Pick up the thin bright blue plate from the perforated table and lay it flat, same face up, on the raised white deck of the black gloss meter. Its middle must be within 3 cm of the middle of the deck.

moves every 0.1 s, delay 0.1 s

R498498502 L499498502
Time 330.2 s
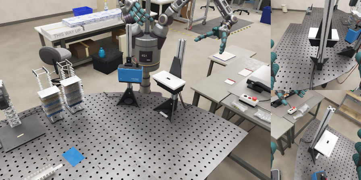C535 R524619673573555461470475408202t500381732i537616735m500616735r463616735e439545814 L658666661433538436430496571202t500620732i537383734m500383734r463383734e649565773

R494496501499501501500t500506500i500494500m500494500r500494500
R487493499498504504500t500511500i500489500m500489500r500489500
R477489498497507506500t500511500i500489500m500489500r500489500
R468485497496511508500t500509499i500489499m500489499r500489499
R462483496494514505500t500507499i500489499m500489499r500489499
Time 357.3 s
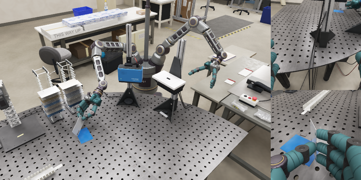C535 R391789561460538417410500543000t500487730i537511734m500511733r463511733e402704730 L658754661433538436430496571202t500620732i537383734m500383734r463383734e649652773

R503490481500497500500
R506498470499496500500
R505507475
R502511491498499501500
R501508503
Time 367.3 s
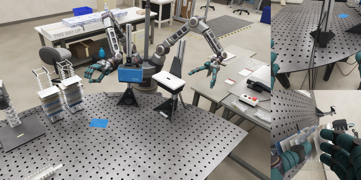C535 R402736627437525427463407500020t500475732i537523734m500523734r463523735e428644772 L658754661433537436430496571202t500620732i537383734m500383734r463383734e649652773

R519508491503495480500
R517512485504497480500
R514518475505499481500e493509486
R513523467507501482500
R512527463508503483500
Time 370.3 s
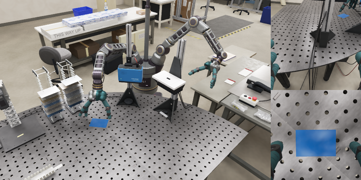C535 R421791571496594467401500511190t500391735i537652717m500609737r463646721e427704711 L658754661433538436430496571202t500620732i537383734m500383734r463383734e649652773

Rt500493498i500508493r500516487
hold
Rt500496499
R499499502t500502499m500498500
R499501502t500509500m500492500
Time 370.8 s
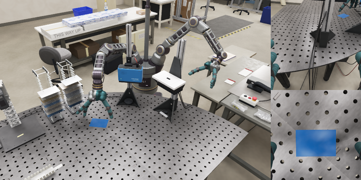C535 R421791571497595467401500511202t500380732i537665706m500616735r463664707e427704711 L658754661433538436430496571202t500620732i537383734m500383734r463383734e649652773

R499504502t500512500m500488500
R500509502t500510500m500489500
R500512502t500508499m500489499
R500513503t500506499m500489499
R500513503t500506500m500489500
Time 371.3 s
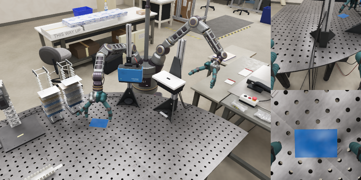C535 R421796571497595468401500511175t500395732i537665706m500599735r463664707e426706711 L658754661433538436430496571202t500620732i537383734m500383734r463383734e649652773

R500513503t500507500m500488500
R500513503t500508500m500488500
R499513503t500508500m500495500
R499513502t500508499m500495500
R499512502t500508499
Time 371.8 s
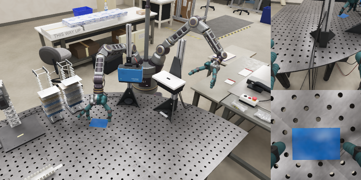C535 R421804572496594467401500511150t500406732i537664706m500584734r463664707e424707712 L658754661433538436430496571202t500620732i537383734m500383734r463383734e649652773

R500509502t500509499
R500506502t500499500i500499501m500495500r500499501
R500505501t500498500i500499500m500499500r500500499
R499504501t500503500
R499503501t500504500m500498500r500501500
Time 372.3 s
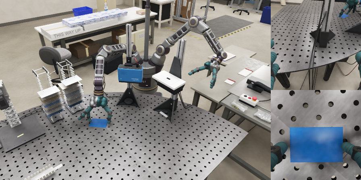C535 R422809572497595468401500511141t500410732i537662709m500580734r463663707e423710712 L658754661433538436430496571202t500620732i537383734m500383734r463383734e649652773

Rt500505500i500504496m500502500
Ri500504497
Ri500504497
Ri500506494
Rt500503500i500504496m500498500
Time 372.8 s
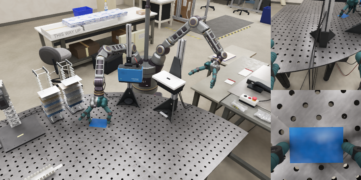C535 R422809572496594467401500511137t500415732i537660710m500580734r463664707e423710711 L658754661433538436430496571202t500620732i537383734m500383734r463383734e649652773

Rt500506500m500494500
hold
Rm500494500
Rt500503500m500494500
Rm500494500
Rt500503501m500494501
Rt500504501m500494501
